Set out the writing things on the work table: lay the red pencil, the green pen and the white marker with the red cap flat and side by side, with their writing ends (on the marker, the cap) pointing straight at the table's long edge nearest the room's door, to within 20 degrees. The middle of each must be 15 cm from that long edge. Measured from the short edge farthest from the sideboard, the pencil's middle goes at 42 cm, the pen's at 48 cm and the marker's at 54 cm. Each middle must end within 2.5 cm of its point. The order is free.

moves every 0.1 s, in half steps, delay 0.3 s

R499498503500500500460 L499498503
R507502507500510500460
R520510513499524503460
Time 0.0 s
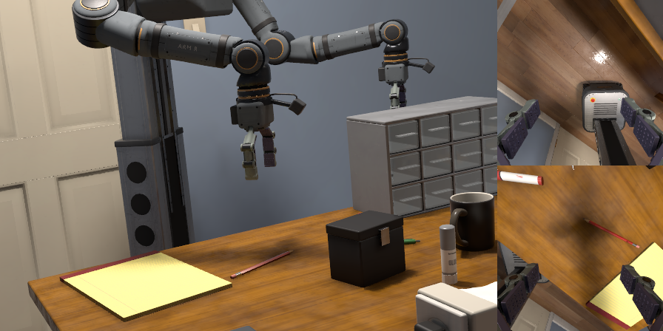C511 R498575618500600500467500406106e423493639 L594575762500600500467500405106e517522789

R540520524502546506460
R560530537504566509460
R576536546507580510467
R583540550507586510500
R585542552508590509500
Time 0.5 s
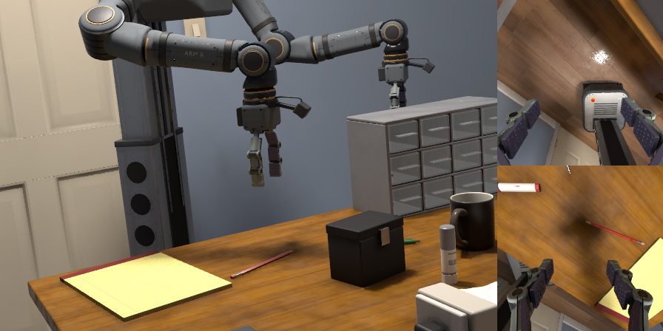C511 R502577620499600501454500411068e425500642 L594575762500600500467500405106e517522789

R585542552510590508500
R583542550512590507500 L497498502
R582542549511590505500
R582542549511590502500
R582542549510590501500
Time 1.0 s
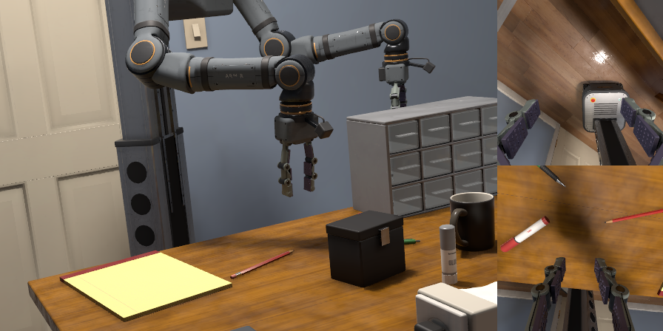C511 R518586628495599510413500451042e445518656 L594575762500600500467500405106e517522789

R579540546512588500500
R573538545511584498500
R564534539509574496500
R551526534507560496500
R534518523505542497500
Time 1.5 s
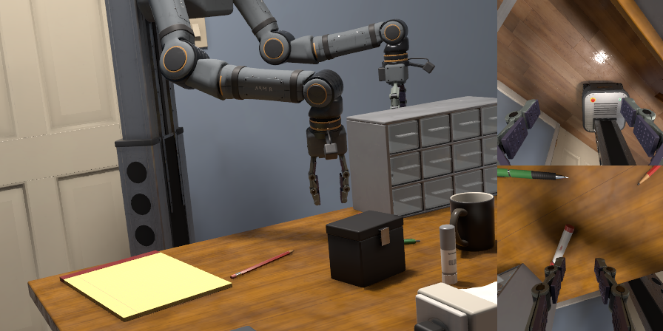C511 R534595637501598519400500509042e462521664 L594575762500600500467500405106e516522789

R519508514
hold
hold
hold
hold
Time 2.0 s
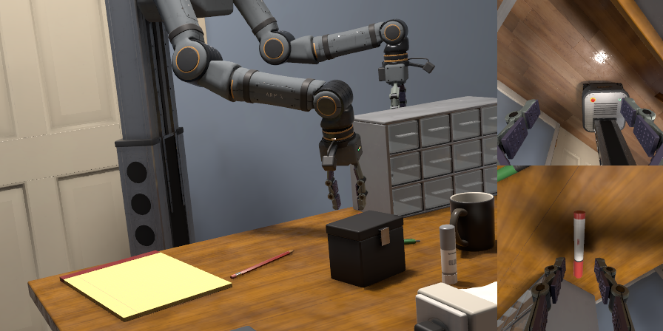C511 R543599642509597522409500542042e468521668 L594575762500600500467500405106e516522789

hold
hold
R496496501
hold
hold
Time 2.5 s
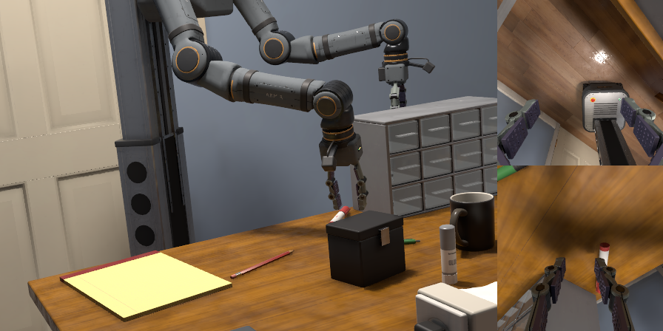C511 R543600642510597522409500542042e468521668 L594575762500600500467500405106e517522789

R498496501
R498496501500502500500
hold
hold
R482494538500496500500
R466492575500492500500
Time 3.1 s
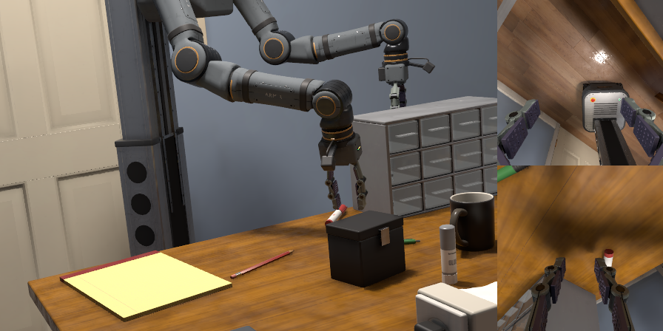C511 R543599642510597522409500542042e468521668 L594575762500600500467500405106e517522789

R453498603500490500500
R451502604500490500500
R462504577
R479504545
hold
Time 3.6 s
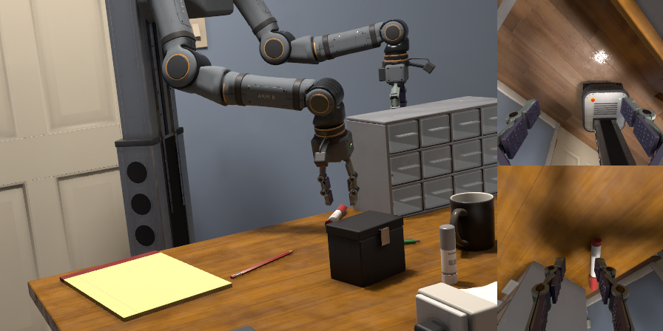C511 R538599652509597522408500539042e462525672 L594575762500600500467500405106e517522789

hold
hold
hold
R500508507
R502524511499498498500
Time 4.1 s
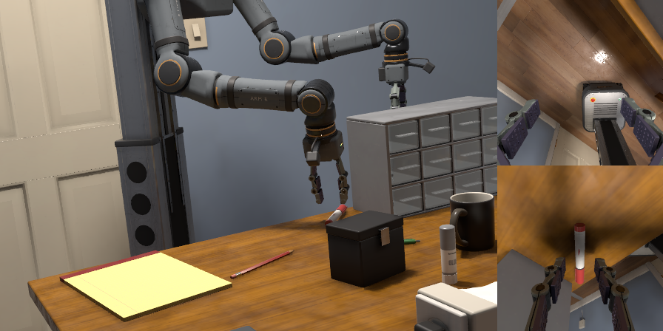C511 R535600660509597522407500537042e456527678 L594576762500600500467500405106e517522789

R502542511
R502554506
R499550503
R498540501
R497524502500500500500
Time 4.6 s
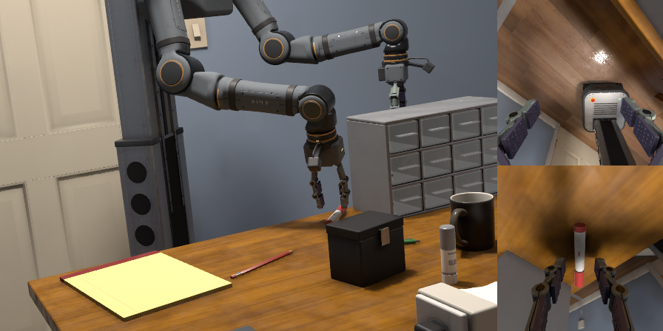C511 R535604661509597522407500536042e457527679 L594575762500600500467500405106e517522789

hold
hold
hold
hold
R498498501500500500469
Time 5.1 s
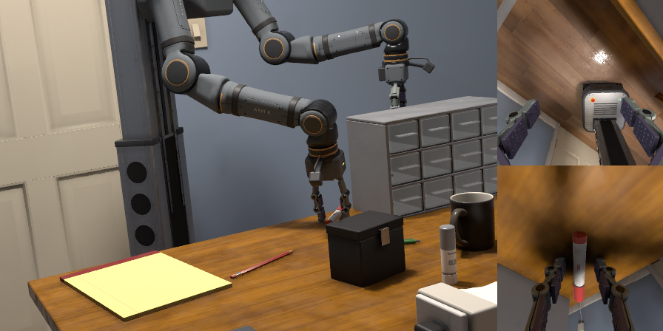C511 R535611661509597522407500536042e460527679 L594575762500600500467500405106e517522789

hold
hold
hold
hold
hold
R498486501
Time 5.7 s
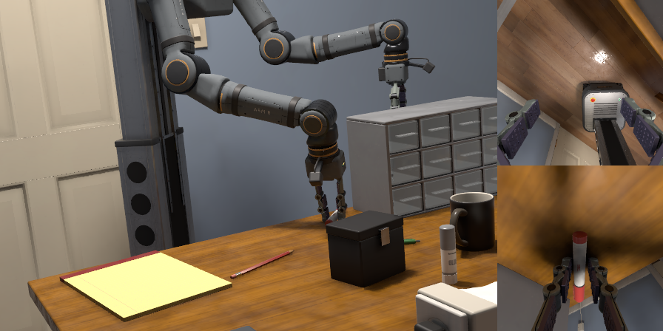C511 R535611661509597522407500536017e460527679 L594575762500600500467500405106e517522789

R498464501500500500494
R493440490500492500500
R484426472500480500500
R472434447500462500500
R460454421500444500500
R451476403503432501500
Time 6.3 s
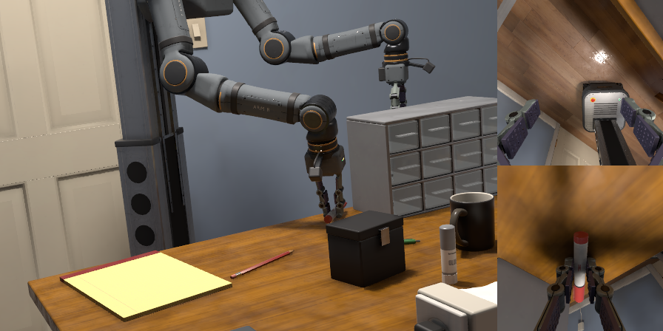C511 R535607661509597522407500536016e459527679 L594575762500600500467500405106e517522789

R446490392501424502500
R443502392501424502500
R446516397500428500500
R451526410500436500500
R459528427497446499500
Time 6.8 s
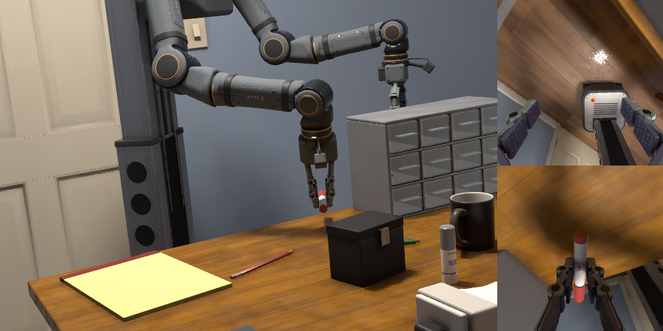C511 R528599647501597524400500502016e457524668 L594575762500600500467500405106e517522789

R470522448497460499500
hold
hold
hold
hold
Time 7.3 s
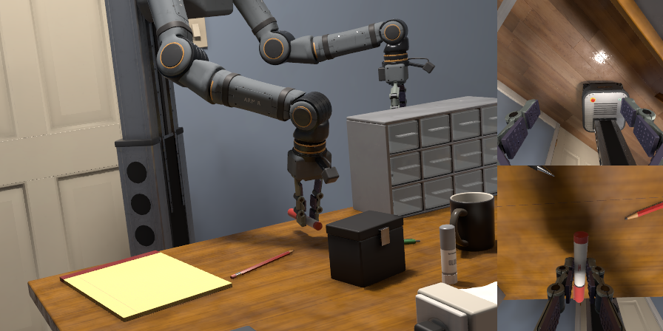C511 R519603629491597523408500461016e461519660 L594575762500600500467500405106e516522789

hold
hold
hold
R499498503
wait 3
R498516501
R500534500
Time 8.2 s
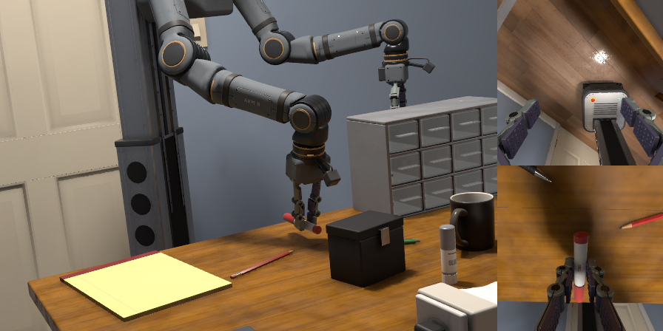C511 R518604628490597522410500457016e462519660 L594575762500600500467500405106e517522789

R498542501
R500534500
R498520501
hold
R498502504
hold
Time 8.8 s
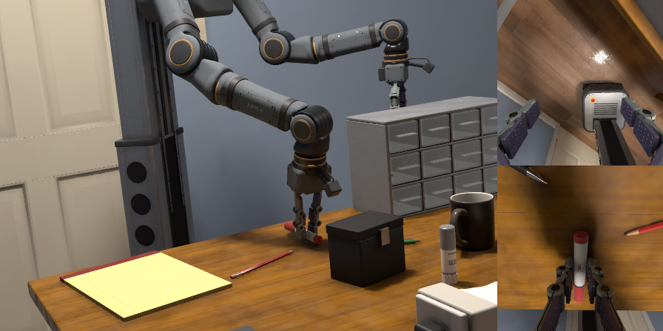C511 R518609628490597522410500457016e466518660 L594575762500600500467500405106e517522789

hold
hold
R499500503500500500520
hold
hold
R497500502
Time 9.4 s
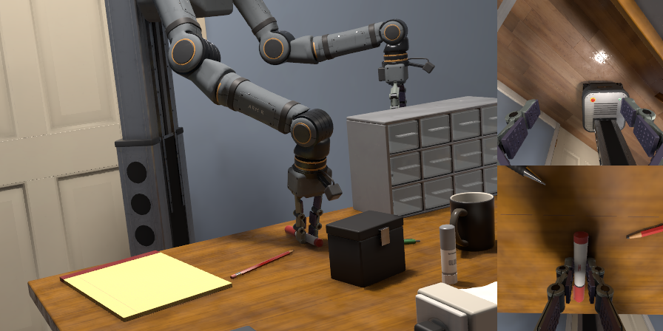C511 R518611628490597522410500457016e468518660 L594575762500600500467500405106e517522789

hold
hold
hold
hold
R498476501
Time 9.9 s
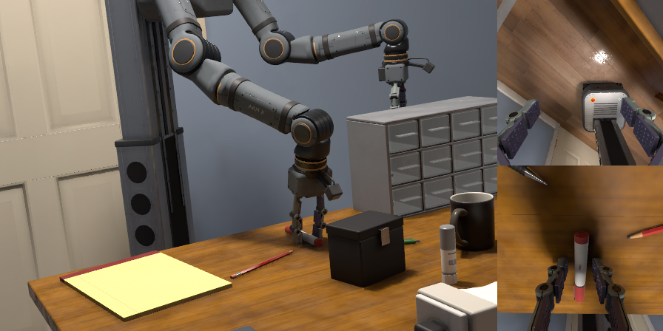C511 R519611628490597522410500457036e468518660 L594575762500600500467500405106e517522789

R496454498500502500500
R488432486497516499500
R474426472493532497500
R456442452489556498500
R445462438486574497500
R440482427483586497500
